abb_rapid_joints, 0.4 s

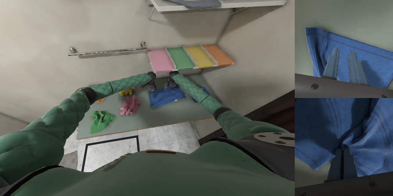R joints 29 36 -37 84 44 -89 -66, 787 -361 779, 0 0 -100, -100 -2 0, 2. L joints 58 11 -86 77 75 -87 -23, 697 -139 822, -28 0 -96, 96 2 -28, 18. Torso joints 855. Base. Head -9 54. Camera 137 -15 1603, 57 -9 -82, -15 -99 0
T_ROB_R: MoveAbsJ [28.9,36.1,-37.0,83.6,44.1,-89.4,-66.1], vmax, fine, tool0;
T_ROB_R: g_MoveTo 2.4;
T_ROB_L: MoveAbsJ [58.3,10.6,-86.0,77.2,74.5,-87.3,-22.7], vmax, fine, tool0;
T_ROB_L: g_MoveTo 18.4;
Set_torso [854.8];
Set_base [0.0,0.0,0.0];
Set_head [-8.6,54.4];

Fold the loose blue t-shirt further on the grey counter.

T_ROB_R: MoveAbsJ [28.6,35.7,-36.4,83.5,43.6,-89.7,-66.5], vmax, fine, tool0;
T_ROB_R: g_MoveTo 0.1;
Set_head [-8.7,54.3];
